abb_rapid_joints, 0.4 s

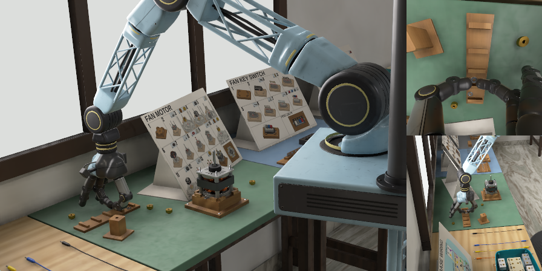R joints 7 56 0 89 0 35 8, 790 -99 830, 0 0 -100, 96 -28 0, 7, tips 0 -17 158, 30 107 170, 0 14 160, -30 104 172. Torso joints 580. Base. Camera -184 1257 1524, 42 -86 -29, -90 -42 -6
MoveAbsJ [7.5,56.2,-0.4,89.2,0.5,34.6,8.1], vmax, fine, tool0;
g_MoveTo 7.4;
Set_thumb [0.0,-16.8,157.7];
Set_index [30.3,107.4,170.5];
Set_middle [0.0,13.9,160.3];
Set_ring [-30.3,103.7,171.7];
Set_torso [579.8];
Set_base [0.0,0.0,0.0];

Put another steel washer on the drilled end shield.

MoveAbsJ [7.4,55.2,-0.4,89.4,0.5,35.4,8.1], vmax, fine, tool0;
g_MoveTo 0.0;
Set_thumb [0.0,-14.4,156.5];
Set_index [30.3,107.0,170.8];
Set_middle [0.0,9.2,157.7];
Set_ring [-30.3,100.0,173.3];
Set_base [0.2,0.0,0.0];
